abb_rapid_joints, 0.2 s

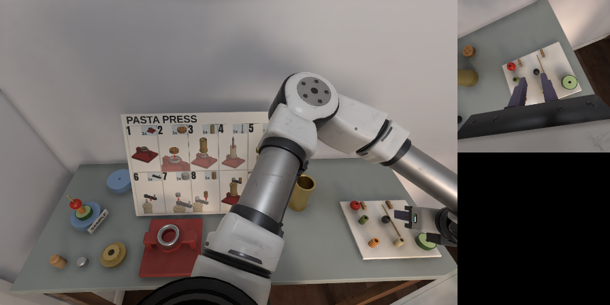R joints 39 106 104 110 109 89 -121, 337 -532 929, 49 -27 -83, -48 -88 0, 29. Torso joints 645. Base. Camera 245 -28 1436, 64 -24 -73, -35 -94 0
MoveAbsJ [39.0,106.5,103.7,109.6,108.7,88.8,-121.4], vmax, fine, tool0;
g_MoveTo 28.9;
Set_torso [644.6];
Set_base [0.0,0.0,0.0];

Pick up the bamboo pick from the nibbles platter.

MoveAbsJ [45.6,104.3,107.2,103.6,110.3,92.6,-127.9], vmax, fine, tool0;
Set_base [-0.3,-0.1,0.0];
